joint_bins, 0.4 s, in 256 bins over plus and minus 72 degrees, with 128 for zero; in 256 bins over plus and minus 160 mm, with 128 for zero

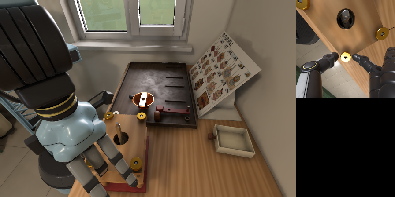R joints 3 30 -7 106 5 43 -8, 694 -96 1024, 1 -1 -100, 100 -9 1, 37, tips 0 -32 176, 30 115 165, 0 29 178, -30 125 157. Torso joints 555. Camera 912 -141 1364, -46 60 -66, 81 59 -3

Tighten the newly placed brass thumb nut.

128 128 128 128 128 128 128 51 128 132 128 128 132 125 128 125 128 128 128 128 128
